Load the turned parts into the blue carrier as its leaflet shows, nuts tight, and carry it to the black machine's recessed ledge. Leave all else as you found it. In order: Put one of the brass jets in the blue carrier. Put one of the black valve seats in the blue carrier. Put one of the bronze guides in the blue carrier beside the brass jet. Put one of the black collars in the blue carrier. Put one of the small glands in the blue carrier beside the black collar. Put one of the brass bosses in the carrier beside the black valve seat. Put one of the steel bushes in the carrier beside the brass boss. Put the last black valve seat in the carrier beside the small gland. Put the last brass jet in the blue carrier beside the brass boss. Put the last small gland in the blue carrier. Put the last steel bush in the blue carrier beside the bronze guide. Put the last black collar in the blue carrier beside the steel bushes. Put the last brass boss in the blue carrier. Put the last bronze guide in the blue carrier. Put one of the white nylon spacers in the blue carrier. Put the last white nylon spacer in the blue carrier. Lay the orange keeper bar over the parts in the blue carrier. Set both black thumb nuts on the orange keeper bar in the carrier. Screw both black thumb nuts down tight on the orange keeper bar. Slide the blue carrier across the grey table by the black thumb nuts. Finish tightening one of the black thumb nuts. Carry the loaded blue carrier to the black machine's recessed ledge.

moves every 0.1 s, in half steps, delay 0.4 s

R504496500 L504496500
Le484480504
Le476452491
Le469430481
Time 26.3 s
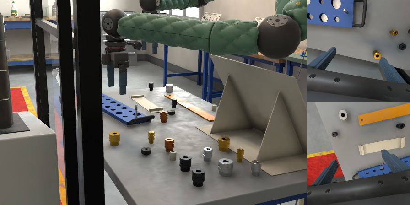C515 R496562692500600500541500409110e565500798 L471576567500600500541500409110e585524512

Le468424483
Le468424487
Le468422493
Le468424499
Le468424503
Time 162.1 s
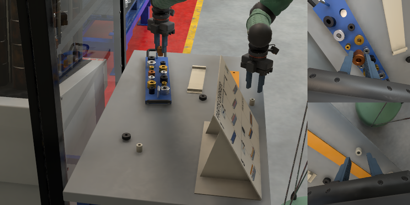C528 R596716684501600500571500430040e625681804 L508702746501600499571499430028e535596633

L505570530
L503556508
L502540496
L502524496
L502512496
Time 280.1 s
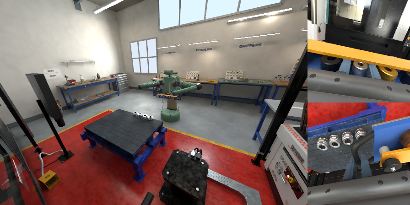C523 R499664716473587458585500447012e420640820 L552660681447492416415501553031e699626707

B507485500
B509481500
B510478500
B512474500
B513471500
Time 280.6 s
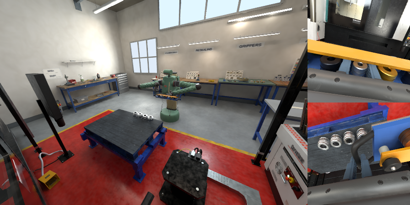C523 R495664716474587458585500448012e417640821 L547662682447493415415500553031e695627707

B514468499
B516465499
B517463500
B519459500
B520457500
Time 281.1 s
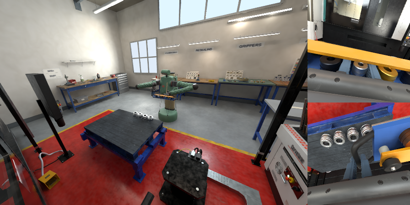C523 R481664718474587458585500448012e404640822 L534661684447493415415500553031e682627709

B521455500
B522451500
B523449499
B524447499
B526444500
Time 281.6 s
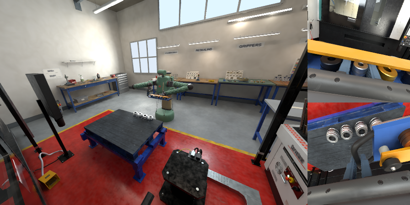C523 R459664721474587458585500448012e382640825 L511662687447493415415500553031e661627712

B527441500
B527440500
B528438500
B529436500
B530435499
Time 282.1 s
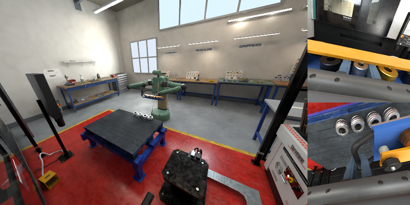C523 R429664725474587458585500448012e353640829 L482661691447493415415500553031e632627716

B531432499
L498484503 B531431500
B532429500
B532430500
B533427499
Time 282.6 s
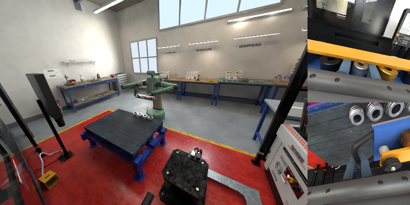C523 R394664730474587458585500447012e319640834 L446662696447493416415499553031e597627720

B533428500
B534426500
B533427500
B533426499
B534425500
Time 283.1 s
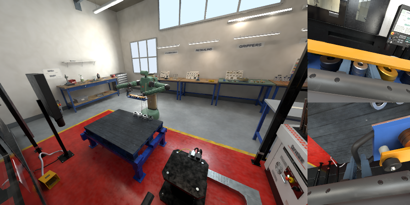C523 R354664736473587458585500447012e280640840 L406662701447493416416499553031e558627726

B534426500
B534425499
B534427499
B534426500
B533428500
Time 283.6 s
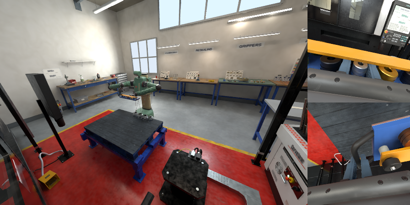C523 R313664742474587458585500448012e239640846 L365662707447493415415499553031e517627732

B533428500
B533429499
B532430500
B531431500
B530433500
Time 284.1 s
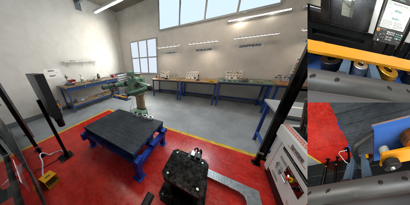C523 R272664748474587458585500447012e197640851 L324662713447493416415500553031e476627737

B530433499
B529437500
B529437500
B528440500
B526442499
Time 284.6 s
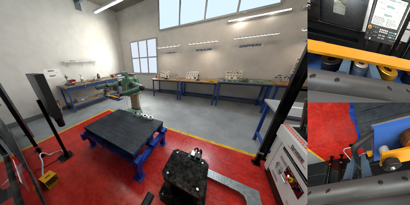C523 R233664753474587458585500447012e158640857 L285662718447493416415500553031e436627743

B526442500
B524446500
B524449500
B522452499
B522453500
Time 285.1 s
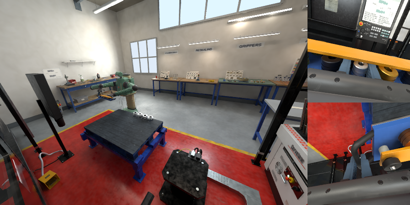C523 R199664758473587458585500447012e124640862 L251662723447493416416499554031e402627748

B520456500
B519459500
B517461500
B516464500
B515468500
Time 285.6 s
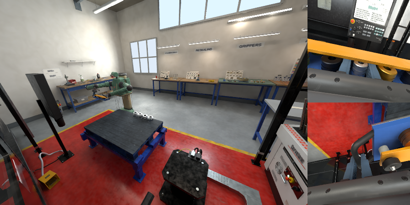C523 R171664762474587458585500447012e095640866 L223662727447493416415499553031e373627752

B513471500
B512474500
B510477500
B509481500
B508483500
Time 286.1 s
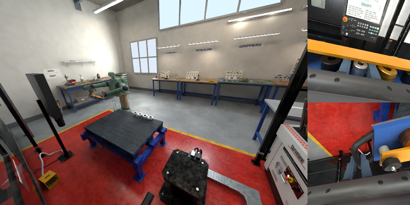C523 R151664765473587458584501446012e074640869 L203662730447493416416500554031e352627754

B506488500
B504491500
B502494500
hold
hold
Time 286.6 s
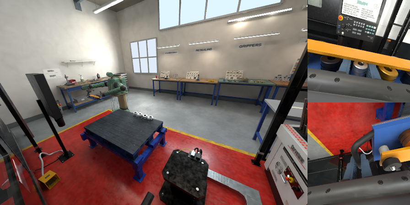C523 R139664766473587458585500447012e062640871 L192662732447493416416499553031e340627756

hold
hold
hold
hold
hold
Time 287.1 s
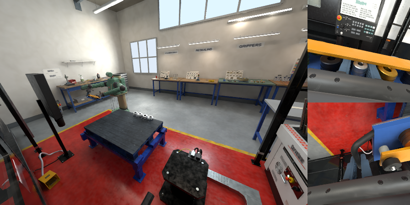C523 R137664767473587458585500447012e059640872 L189662732447493416416500554031e337627757

hold
hold
hold
hold
R499496504 L499496504500500500500
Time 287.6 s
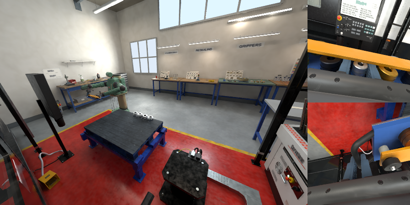C523 R137664767474587458585500447012e059640872 L190662732447493416416500554031e337627757

R499496504500500500500 B502500500
L499492502 B505500500
B509500500
B512500500
B514500500
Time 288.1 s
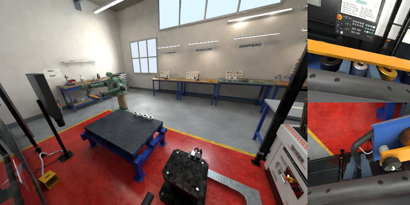C523 R137664767473587458585500447012e059640872 L189663732446494416416498554031e337627757

B517500500
B520500500
B522501500
B525501500
B527500500
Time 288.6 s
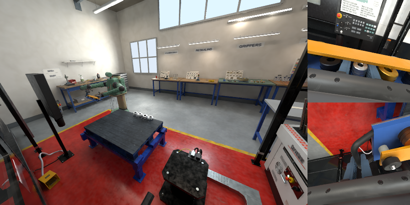C523 R134664762474587458585500447012e057641868 L186663727447494416416498554031e334628753

B529500500
B532500500
B534501500
B535501501
B537501501
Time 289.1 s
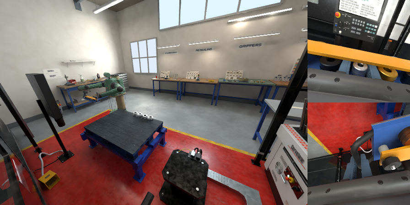C523 R128664752474587458585500447012e050641858 L180663717446494416416498554031e328628743

B537500500
B538500500
B540501500
B541501500
B541500500
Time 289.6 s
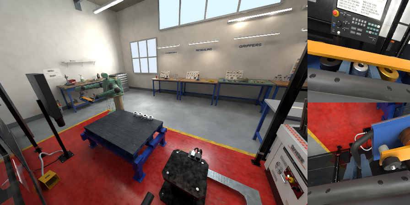C523 R119664736474587458585500448012e041641843 L171663701447494416416498554031e319628728

B539500500
B540501500
B539501500
B539501501
B539500501
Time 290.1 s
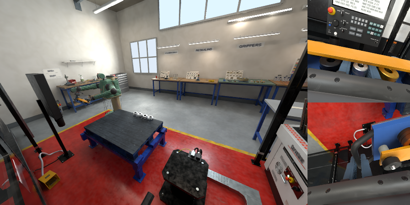C523 R108665719474587458585500447012e031641825 L160664683446494416416498554031e308628711

B538500500
B536500500
B534501500
B532501500
B531501500
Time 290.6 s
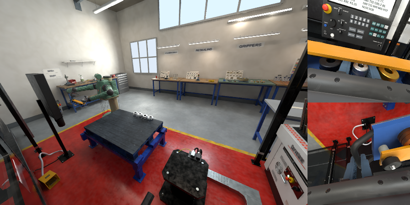C523 R098664702474587458585500448012e020640808 L150663667447494415415498553031e298628694

B529500500
B526500500
B524500500
B522500500
B519500500
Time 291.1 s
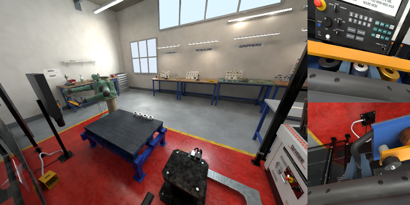C523 R089664687474587457586500448012e011640793 L141663652447494415415498553031e289628679

B516501501
B513501500
B510500500
B507500500
hold
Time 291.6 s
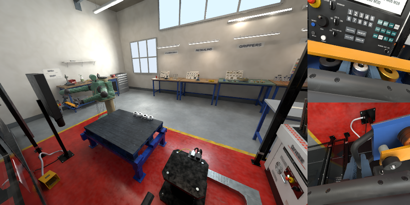C523 R083664678474587458585500448012e005640783 L135663643447494416415498553031e283628669

hold
hold
hold
hold
hold
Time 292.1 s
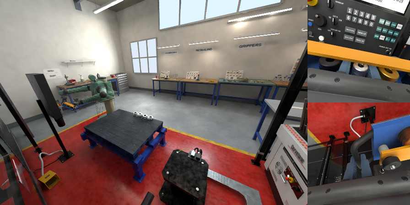C523 R081664675474587459585500448012e002640779 L133663640447494416416498554031e280628665

hold
hold
hold
hold
hold
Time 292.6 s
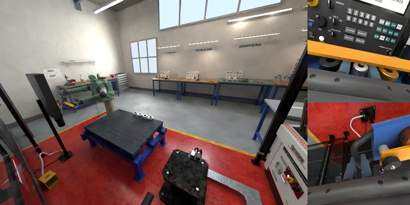C523 R081664674474587458585500448012e002640779 L133663640447494415415498553031e280628665

R499496504500500500500 L499490504497500501500
R499496504500502500500 L501482503
L499474502494500498500
R498494503498504499500 L499464502491500499500
R498494503 L499466504493500500500
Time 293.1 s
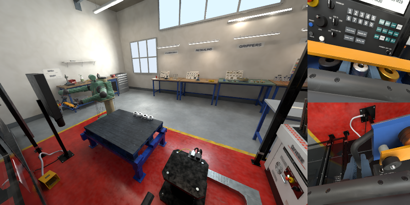C523 R081664675474587458586500448012e002640779 L133663640447494415415498553031e280628665

R498496503500504500500 L501464503493500500500
hold
hold
hold
hold
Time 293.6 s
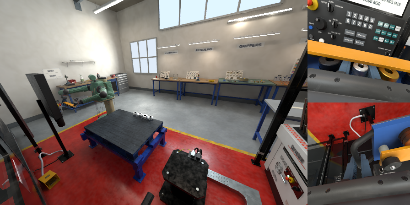C523 R081664674474587457585500448012e002641779 L133661640447492416415500553031e281628665

R498496503500504500520
hold
L499480504
hold
hold
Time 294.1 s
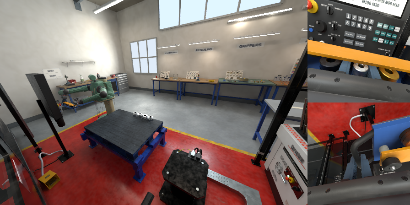C523 R081664674474586457585500448012e002641779 L133660640447491416415501553031e281627665

hold
R501494506
R504478512
R508458517
R512438522504490501500
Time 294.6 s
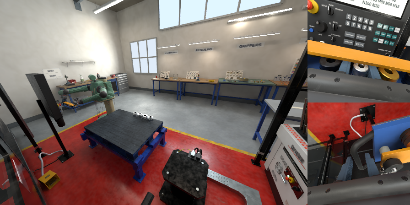C523 R081664674473586457585500447032e002640779 L133660640447491416415501553031e281627665

R516426523511476502514
R513428521518460502500
R510444514522450503500e505468496
R510448507526442505500
R515454503526442505500
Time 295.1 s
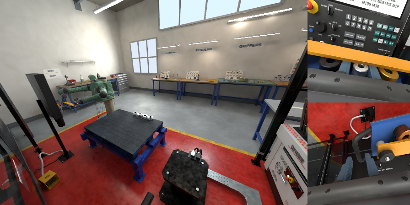C523 R083655677475587458587501451032e002637779 L133660640447491416415501553031e281627665

R524468492526440505500
R534488482524440504500
R537504477524442504500e533480455
R537512477524442504500e532466459
R532512481523446506500e533478457
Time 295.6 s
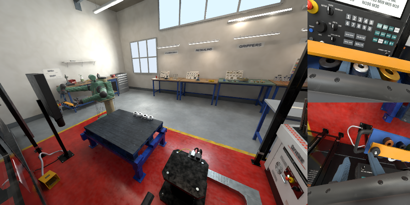C523 R086642679489594469599511497046e003628778 L133660640447491416415501553031e281627665

R527518485521450504500e537500452
R516514491515462503500e528500466
R508510498509476501500e514498483
R502502504504490501500e511496488
hold
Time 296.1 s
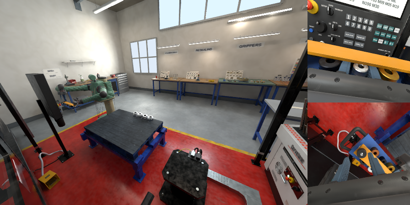C523 R095645673496599486587510548046e011621769 L133659640447491416415501553031e281627665

hold
hold
hold
hold
hold
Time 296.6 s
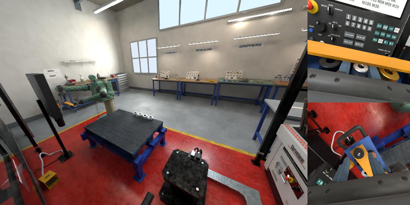C523 R097647672497600492579507561046e014619766 L133660640447491416415501553031e281627665

R499494504
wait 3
R501506506
R500516507
R498524506
R498522503
R499518502
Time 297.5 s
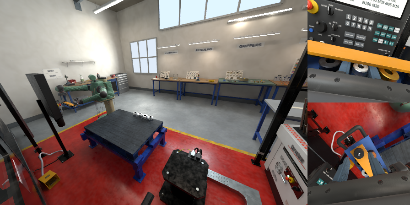C523 R097647671497600492579507561046e014619766 L133660640447491416415501553031e281627665

R499512502
R499508504
R499504504
hold
hold
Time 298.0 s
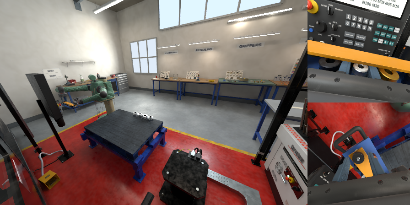C523 R097653672497600492579507561046e013622766 L133660640447491416415501553031e281627665

R501496503500498500470
hold
hold
R499496504
R499496504498506499500
R499496504497530498500
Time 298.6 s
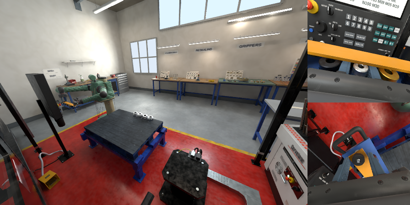C523 R097655672497600492579507561046e013623766 L133660640447491416415501553031e281627665

R499496504498556496500 L499484502499500502500
R501496503497570493500e504502493
R501496503497574493500
R499494504497574493500
R499496504497574493500
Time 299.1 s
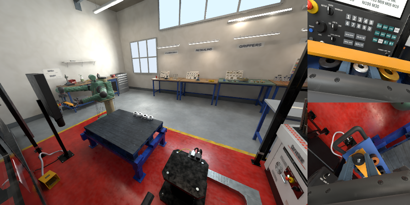C523 R096655672497600492583507555028e013624766 L133660640447491416416501554031e281627665

R499496504497572493500e503504495
R499496504499568494500
R499494504498546496500
R499494504498520499500
hold
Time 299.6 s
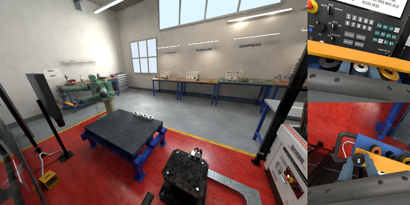C523 R097655672497600492600503495028e013623766 L133660640447491416416501554031e281627665

hold
R499496502500500500518
hold
hold
hold
R501492506
